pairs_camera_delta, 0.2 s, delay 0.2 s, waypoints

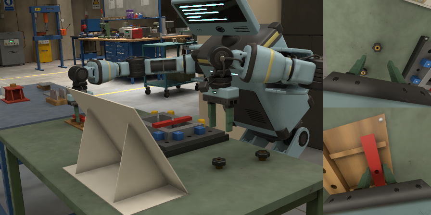R -365 52 1811, 5 97 22, -82 17 -55, 34. L 181 55 1204, 4 97 22, -57 -16 81, 62. Base. Camera 465, -5 -97 -22

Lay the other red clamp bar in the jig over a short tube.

R: position x=+0 y=+0 z=+0 rotation rx=-0.4 ry=-0.1 rz=+0.1 grip=-34 | L: position x=+0 y=+0 z=+0 rotation rx=-0.1 ry=+0.1 rz=-0.5 | base forward=+0 left=+0 turn_left=+0.0
